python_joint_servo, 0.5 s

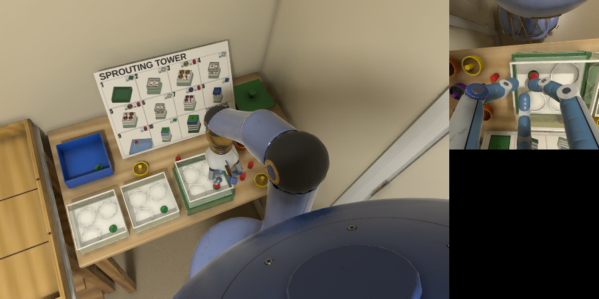R joints -1 6 1 132 -4 50 -50, 339 -7 119, -14 -6 -99, 56 82 -13, 16, tips 0 -17 146, 13 7 145, -14 9 146. Torso joints 543. Base. Camera -35 242 1047, 42 -27 -86, -41 -91 9
arm.servo_j([-0.015, 0.103, 0.012, 2.310, -0.078, 0.868, -0.881])
arm.gripper.move(0.016)
arm.move_thumb(0.000, -0.017, 0.146)
arm.move_index(0.013, 0.007, 0.145)
arm.move_middle(-0.014, 0.009, 0.146)
torso.move(0.543)
base.move(0.000, 0.000, 0.000)

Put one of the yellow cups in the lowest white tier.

arm.servo_j([0.228, 0.114, -0.179, 2.397, 0.009, 0.659, -1.113])
arm.gripper.move(0.019)
arm.move_thumb(0.000, -0.017, 0.147)
arm.move_index(0.015, 0.008, 0.146)
arm.move_middle(-0.016, 0.009, 0.147)
